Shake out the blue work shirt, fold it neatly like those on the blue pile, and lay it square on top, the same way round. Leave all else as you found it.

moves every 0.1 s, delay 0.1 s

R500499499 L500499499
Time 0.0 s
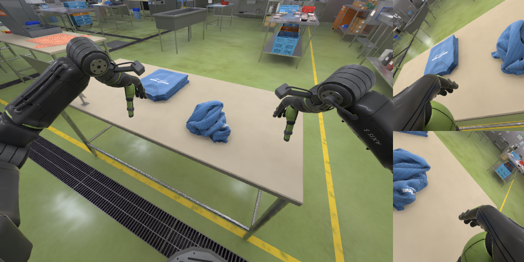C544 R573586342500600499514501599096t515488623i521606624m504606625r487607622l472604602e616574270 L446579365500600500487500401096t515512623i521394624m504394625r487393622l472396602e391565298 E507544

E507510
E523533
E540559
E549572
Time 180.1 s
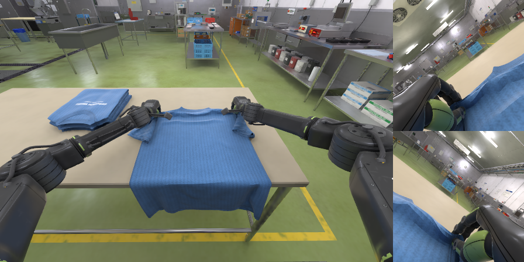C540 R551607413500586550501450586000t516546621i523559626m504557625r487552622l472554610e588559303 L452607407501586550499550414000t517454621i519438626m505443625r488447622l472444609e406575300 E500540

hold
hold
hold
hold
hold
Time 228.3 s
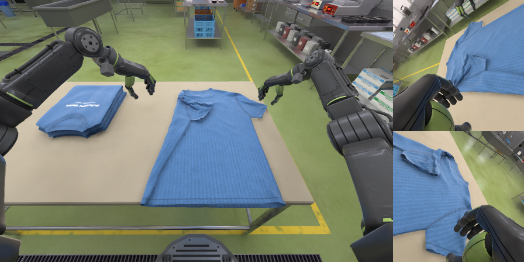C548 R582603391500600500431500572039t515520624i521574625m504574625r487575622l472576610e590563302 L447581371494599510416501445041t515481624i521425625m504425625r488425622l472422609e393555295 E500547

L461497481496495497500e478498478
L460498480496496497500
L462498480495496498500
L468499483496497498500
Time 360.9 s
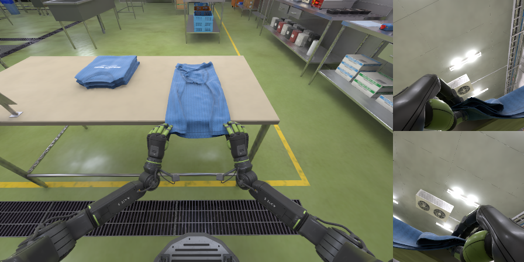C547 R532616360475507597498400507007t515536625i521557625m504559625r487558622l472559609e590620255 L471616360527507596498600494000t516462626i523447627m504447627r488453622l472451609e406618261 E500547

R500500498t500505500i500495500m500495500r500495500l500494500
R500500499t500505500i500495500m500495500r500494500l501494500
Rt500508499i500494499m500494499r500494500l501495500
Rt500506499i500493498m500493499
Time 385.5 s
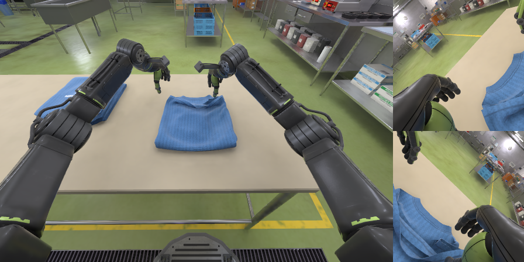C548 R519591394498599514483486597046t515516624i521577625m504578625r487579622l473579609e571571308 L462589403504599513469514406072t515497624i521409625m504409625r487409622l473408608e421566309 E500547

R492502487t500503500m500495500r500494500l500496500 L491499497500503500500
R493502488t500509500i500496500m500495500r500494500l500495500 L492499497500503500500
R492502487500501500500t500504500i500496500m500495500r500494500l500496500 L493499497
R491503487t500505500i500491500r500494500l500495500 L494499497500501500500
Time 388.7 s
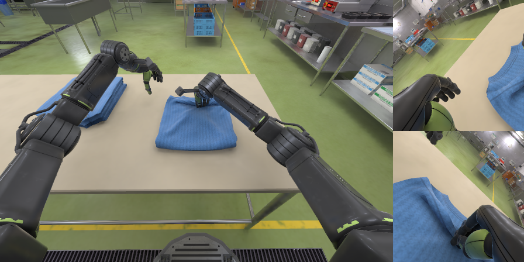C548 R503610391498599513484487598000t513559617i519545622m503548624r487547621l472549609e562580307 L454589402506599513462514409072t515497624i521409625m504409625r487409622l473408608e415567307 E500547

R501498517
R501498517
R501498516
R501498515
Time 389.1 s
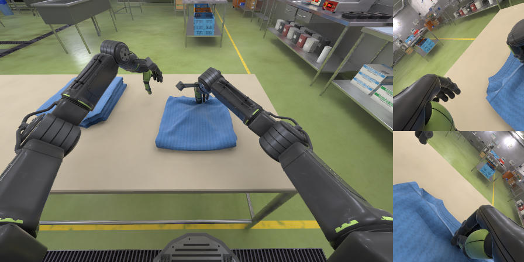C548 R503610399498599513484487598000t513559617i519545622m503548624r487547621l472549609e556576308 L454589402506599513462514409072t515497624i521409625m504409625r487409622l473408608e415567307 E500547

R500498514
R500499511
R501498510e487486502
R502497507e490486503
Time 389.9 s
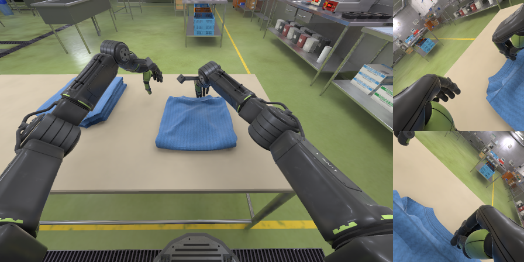C548 R504607408498599514484486598000t513559617i519545622m503548624r487547621l472549609e547566311 L454589402506599513462514409072t515497624i521409625m504409625r487409622l473408608e415567306 E500547

R506481501t504502500i501497497m500497499e500485502
R506482500t503494504i502501499m500500501l500503500e500488502
R505487499t502486508i503506501m500502502e500492501
R502492498t501485507
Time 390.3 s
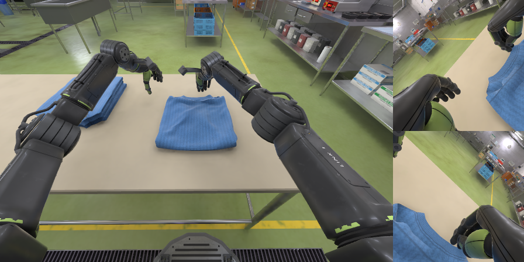C548 R506600409498599514484486598000t513559618i521547622m503548625r487551621l473552609e547560311 L454589402506599513462514409072t515497624i521409625m504409625r487409622l473408608e415567307 E500547

Rt500486506i502504502
Rt499486505
hold
Ri501502502
Rt498486504
Rt497486504i502502502
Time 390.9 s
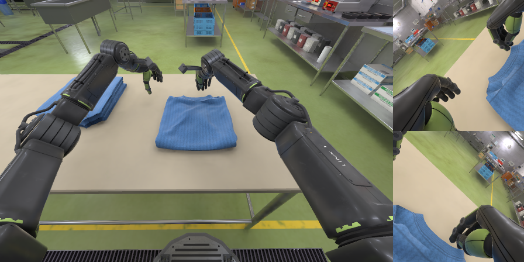C548 R506599409498599514484486598000t514558619i523549623m503548625r487551621l472553609e548559311 L454589402506599513462514409072t515497624i521409625m504409625r487409622l473408608e415567307 E500547

R502499498 L501498498
hold
hold
Rt496488504i501503501
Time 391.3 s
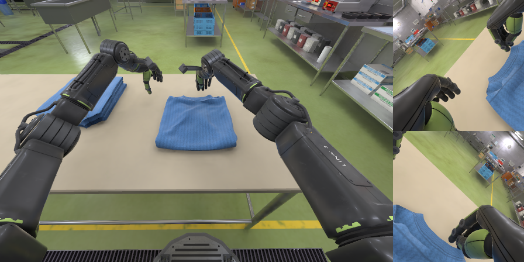C548 R506599409498599514484486598000t514556619i525549624m503547625r487551621l472553609e548559312 L454589401506599513462514409072t515497624i521409625m504409625r487409622l473408608e415567306 E500547

R501499498
Rt496488504
Ri502503502
Rt496488504
hold
Rt495487504m499504502
hold
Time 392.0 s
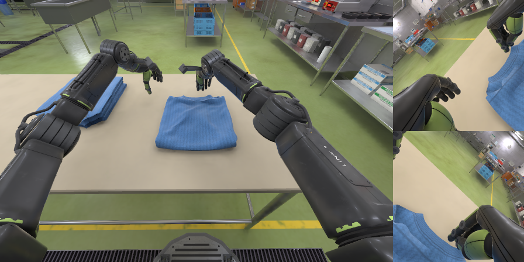C548 R506599409498599514484486598000t514554619i526550626m503546624r487551621l472553609e548559312 L454589401506599513462514409072t515497624i521409625m504409625r487409622l473408608e415567306 E500547

Rt495488503
Rt495489503 E502500
Rt495490503i501501500m499504502 E516497
Rt495492503i501500500 E544491
E577484
E604479
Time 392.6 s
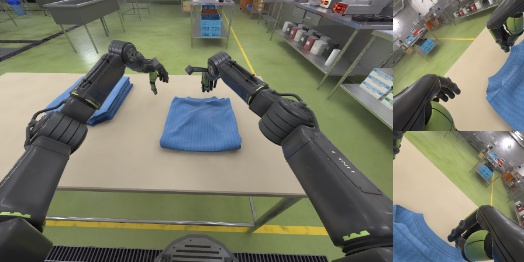C547 R518599408499599514491486599000t514553618i526550625m503546624r487551621l472553609e553559308 L465589404506599512456514411072t515497624i521409625m504409625r487409622l473408608e420567312 E504546

Rt495492503 E615477
E608479
E584483
Ri499501500
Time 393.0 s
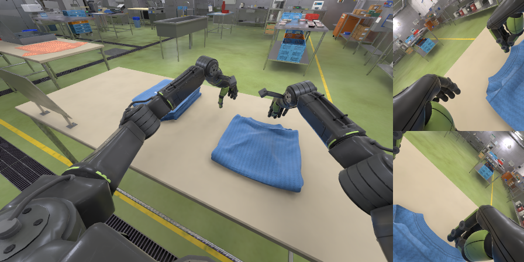C542 R596601380505599513536486592000t514553619i527550626m503546625r487551621l472553609e583561274 L547591399511599508421514440072t515497624i521409625m504409625r487409622l473408608e465569337 E530541

hold
Ri500501500
hold
hold
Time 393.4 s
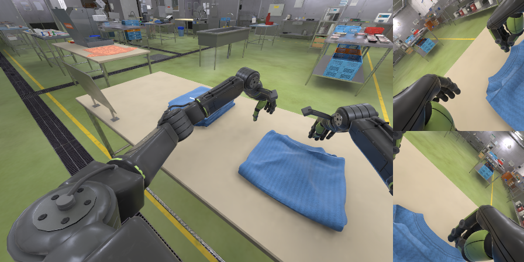C540 R620602361507599512551486585000t514553619i526550625m503546625r487551621l472553609e589562259 L575592389512599506412514454072t515497624i521409625m504409625r487409622l473408608e484570341 E540539

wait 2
E496501
Ri499500500 E476504
E447508
E420512
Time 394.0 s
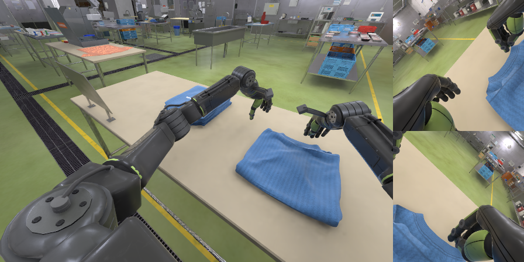C540 R613602367507599512547486587000t514553619i526550625m503546625r487551621l472553609e588562264 L567592392512599507415514450072t515497624i521409625m504409625r487409622l473408608e479570340 E537539

E411514
E424512
hold
hold
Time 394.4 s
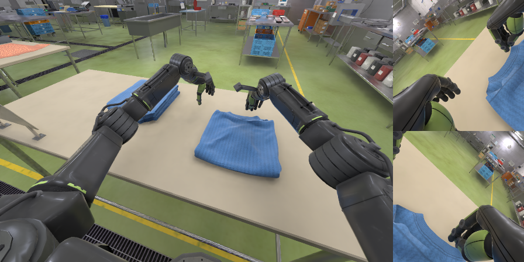C543 R559601398502599514514486598000t514553619i525550625m503546625r487551621l472553609e570561293 L506591406509599511437514424072t515497624i521409625m504409625r487409622l473408608e441568327 E517543

hold
Ri501500500
hold
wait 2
B501500500
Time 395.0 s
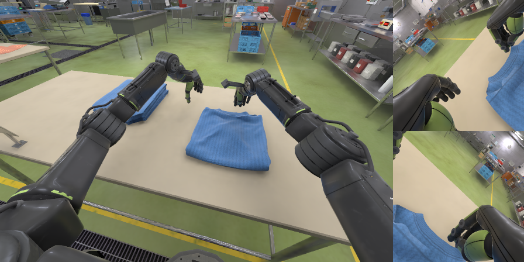C544 R551601401502599514509486599000t514553619i526550625m503546625r487551621l472553609e567560296 L498590406509599511440514421072t515497624i521409625m504409625r487409622l473408608e437568324 E514543

B508500500
Ri499500500 B515501501
B515501501
hold
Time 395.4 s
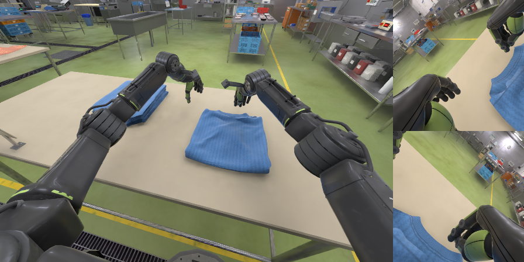C543 R551601401502599514509486599000t514553619i526550625m503546625r487551621l472553609e567560296 L498590407509599511440514421072t515497624i521409625m504409625r487409622l473408608e437568324 E514543

hold
hold
hold
hold
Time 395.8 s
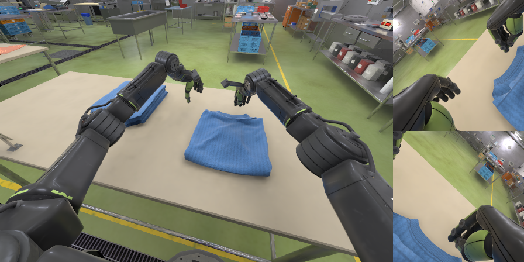C543 R551600401502599514509486599000t514553619i526550625m503546625r487551621l472553609e568560296 L498590406509599511440514421072t515497624i521409625m504409625r487409622l473408608e437568325 E514543

hold
hold
hold
hold
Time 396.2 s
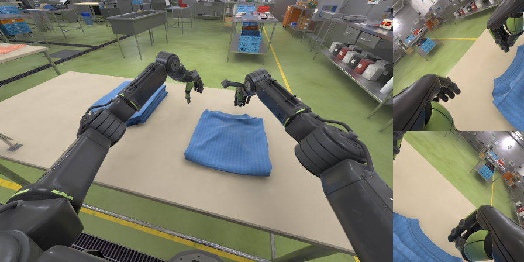C544 R551601401502599514509486599000t514553619i526550625m503546625r487551621l472553609e567560296 L498591406509599511440514421072t515497624i521409625m504409625r487409622l473408608e437568324 E514543

hold
R506497495t495492503i501500500m498504502
R511495493499500500500t495489503i501502500m499506502r500502501l500502500 L502499499499499501500
R518494490498500500500t495480504i501510502m499512503r500505500l500509500 L504499498499497501500
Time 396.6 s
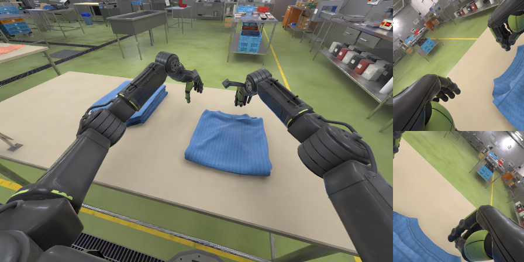C544 R553600400502599514509486599000t514553619i526550625m503546625r487551621l472553609e569561295 L498591406508599511441514421072t515497624i521409625m504409625r487409622l473408608e437568324 E514543

R520492488498499501500m499508502r500507501l500506500 L505499498499497501500
R521493487497499501500t495474503i499517501m499515502r500514500l500514500 L505501498499497501500
R519495488497499500500t499492501i498505499m500507500r500506500l500505500 L507501498498497501500t500499500i500501500r500501500l499500500
R516496489497500500500t502486501i499512499m500516501r499515500l500513500 L508502498498497502500m500501500
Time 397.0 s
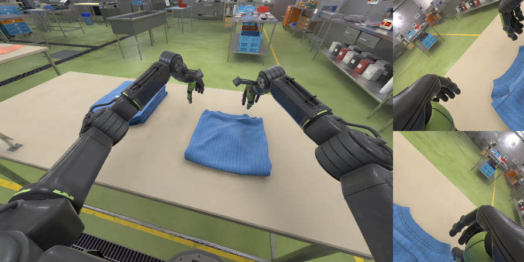C544 R561598396501600510508490599018t509529623i526564627m501560627r487562622l472564610e577561293 L500591406506599509444511418072t515497624i521409625m504409625r487409622l473408608e439568325 E514543

R514497490497500500500t503498500i499502499m501505499r500504500l500503500 L509502497499497502500
R513497491498499500500t503487501i499513500m502511499r501513500l500513500 L510502497499497501500
R510498492498499501500t502498500i498503499m502503498r501502500l501503500 L512503497498497501500t500499500i500501500
R508500493496500501500t502487500i498514499m501513499r501511500l501514499 L514505496497497502500
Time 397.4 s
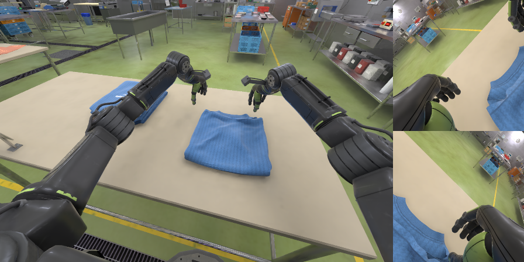C544 R567597392501600506508494599038t512520624i524573626m503571627r487573622l472575610e583561291 L504593405504600506448508415071t515496624i521410625m504410625r487410622l472410609e443567325 E514543

R506501494495499500500t501498500i498503500m500505500r500503500l500503499 L518507496496497503500t500499500i500501500r500501500l500499500
R504502494496499500500t501488500i498512500m500513500r500512500l500510500 L522509496496496503500m500501500
R504504494496499500500t501496500i499503500m500504499r500505500l500504500 L525511495496496502500
R503505496497499500500t501491500i499508499m500509499r500509499l501506500 L522509496497497502500
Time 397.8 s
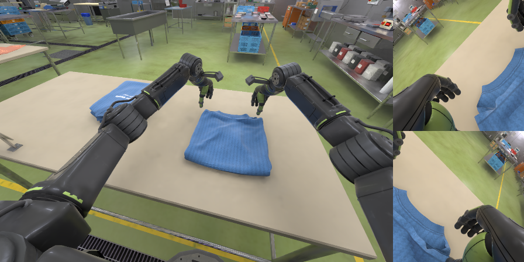C544 R569598389500600500507500600057t513511624i522583626m503583626r488582622l472585610e583560291 L513597404500600500452500412070t515496624i521411625m504411625r487410622l472409609e452565325 E514543

R500503497498500500500i500505500 L516506496498499502500
R499501497498500500500t501496500i499504500m501504500 L508503497499499501500
Rl500503499
hold
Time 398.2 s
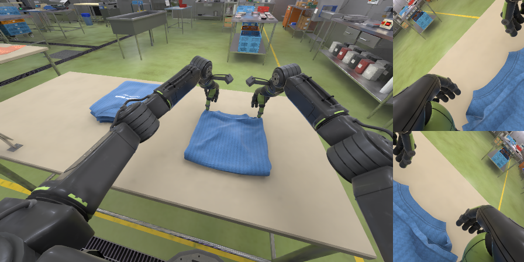C544 R569600389500600496506504600069t514505624i521589625m504589625r488589621l473588609e582560291 L518600403498600497454496411069t515495624i521411625m504411625r487410622l472409609e461563324 E514543

hold
R500499499
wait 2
L498499499
hold
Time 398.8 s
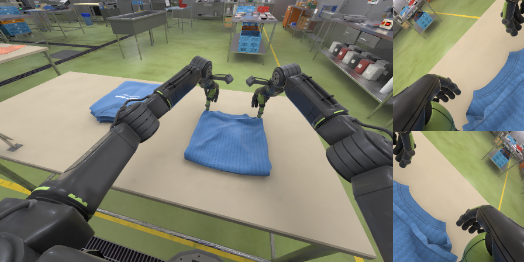C544 R569600389500600496506504600069t515505624i521589625m504589625r488589621l473591609e582560292 L518600403498600497454497411069t515495624i521411625m504411625r487410622l472409609e461563324 E514543

L499499498
hold
hold
R500501499500501500500 L500501499
R501505499m500501500r500501500 L500504499499499500500
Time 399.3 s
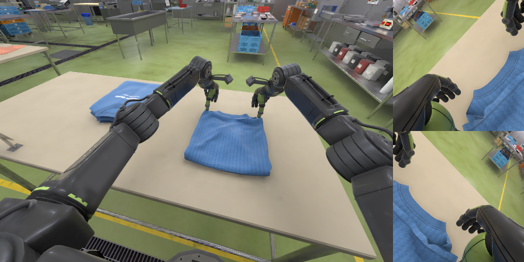C544 R569600389500600496506504600069t515505624i521589625m504589625r488589621l473591609e582560292 L518600403498600497454497411069t515495624i521411625m504411625r487410622l472409609e461564324 E514543

R501508499500502500500 L500508499499498500500
R501510499500503500500t500499500i500501500 L500510499500497500500t500501500i500499500m500499500l500499500
R500511500499503500500 L500512499500497500500
R500512500499503500500 L500511499500497500500
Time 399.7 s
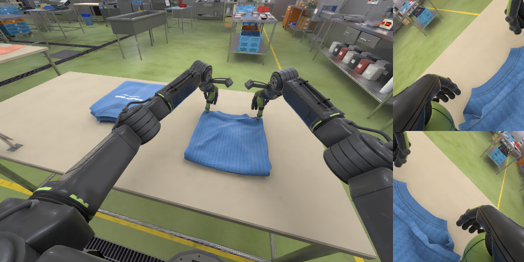C544 R570604389500600496510504599070t515504624i521589625m504589625r488590621l473591609e581562292 L518604403498600496458496410070t515496624i521411625m504411625r487410622l472408608e462565324 E514543

R500512499500503500500 L500511498
R501512498 L500511498499499500500
R500511498 L499511498500499500500
R500510498 L499511498
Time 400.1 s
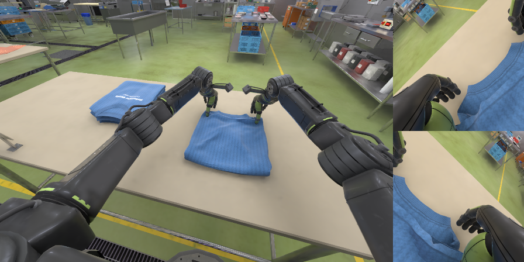C544 R570610389499600495513505599070t515504624i521589625m504589625r488590621l473591609e580564292 L518610403498600495460495409071t515496624i521410625m504410625r487410622l472409609e463567323 E514543

R500508499 L499509499
R500506499 L500506499
hold
Rt500500501 L499503499t500499500
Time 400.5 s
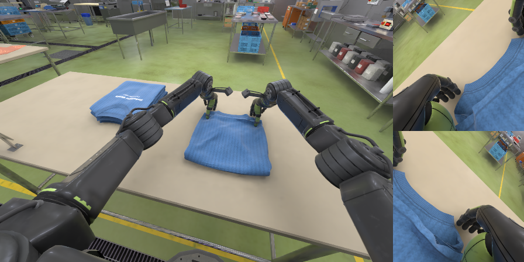C543 R570614389499600495513505599071t515504624i521589625m504589625r488590621l473591609e579566292 L518613403498600496460495408071t515497624i521410625m504410625r487410622l472409609e463569323 E514543

hold
Rt501501501 L499502499500500500500
hold
hold
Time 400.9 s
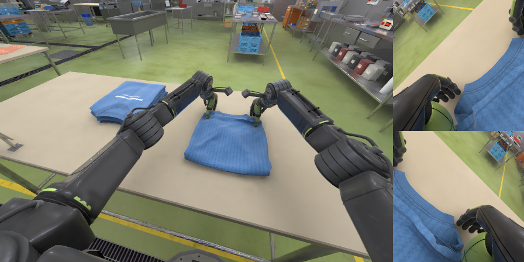C543 R570613390499600495513505599070t515504625i521589625m504589625r488590621l473591609e579566292 L518613403498600495460494408071t515496624i521410625m504410625r487410622l472409609e463569323 E514543

R499502497498500500500t501503500i500498500m500498500r500498500l500499500 L499504498498500501500t500498500i500501500r500503500l500502500
R499503496496500501500t500504500i500497500r500494500l500495501 L498505497496500502500t501493500i500504500m500502499r500506500l500505501
R499502496497500501500t500502500i500496500m500496500r500496500l499497500 L498504497497500502500t500495500i500505500m500505500r500504500l500503500
R500502496498500500500t500503500i500495500m500495500r500495500l499499499 L498503497498500501500t501492500i500505500m500503500r500504500l499501499
